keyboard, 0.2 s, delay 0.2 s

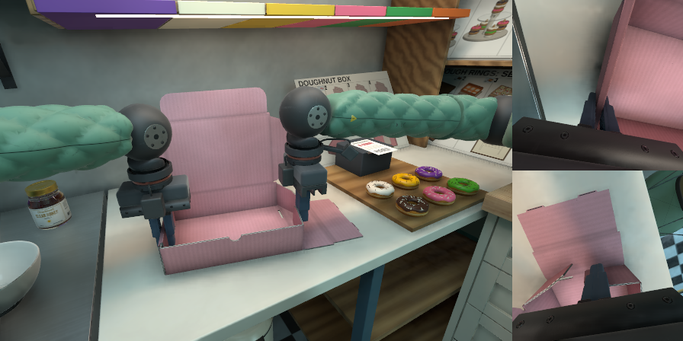R 81 308 465, 0 100 0, 20 0 -98, 0. L -182 316 407, 0 100 0, 98 0 20, 8. Base. Camera 354, -2 40 91, 100 4 0

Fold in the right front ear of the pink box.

R> a20 f1 s13 L> x3
